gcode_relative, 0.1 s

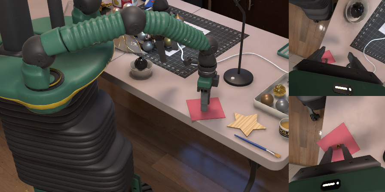R 552 103 767, 0 0 -100, 0 100 0, 36. L 381 210 910, 17 -4 -99, 21 98 0, 90. Base. Camera 795 -1320 1882, -26 76 -60, 95 30 -4

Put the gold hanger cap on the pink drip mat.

T1 G91 G1 X-0.7 Y0.9 Z8.5 A0.0 B0.0 C0.0 S69.7
